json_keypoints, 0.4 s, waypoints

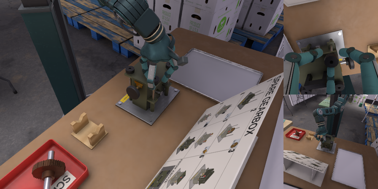R 259 -433 163, 0 0 -100, -100 0 0, 44, tips 0 -29 152, 26 15 152, -27 16 152. Base. Camera 120 -893 571, 14 69 -70, 98 -19 1
{"arm": {"points": [259.0, -432.5, 283.2, 290.9, -432.9, 163.2, 227.2, -432.9, 163.2], "thumb": [0.0, -29.1, 151.9], "index": [26.0, 15.0, 152.0], "middle": [-27.2, 15.7, 151.8]}, "base": [0.0, 0.0, 0.000]}

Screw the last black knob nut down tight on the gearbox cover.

{"arm": {"points": [257.0, -431.4, 285.3, 289.6, -425.8, 165.3, 224.6, -437.9, 165.3], "thumb": [0.0, -31.1, 152.3], "index": [27.1, 15.8, 152.3], "middle": [-28.0, 16.7, 152.0]}, "base": [-0.1, 0.0, 0.000]}
